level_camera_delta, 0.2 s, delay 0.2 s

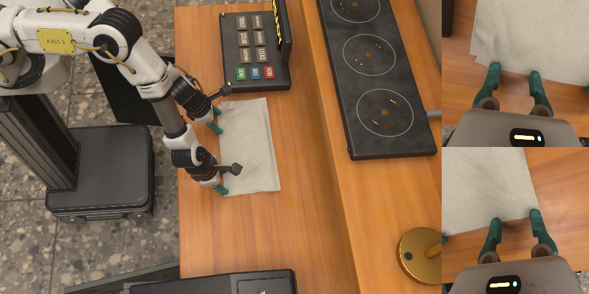R 1 1097 448, 42 91 3, 6 0 -100, 46. L -14 1097 633, 46 88 3, 7 0 -100, 47. Camera 2013, 0 89 45, 100 0 0

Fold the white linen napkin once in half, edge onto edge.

R510502501500500500500 L508501500500500500497
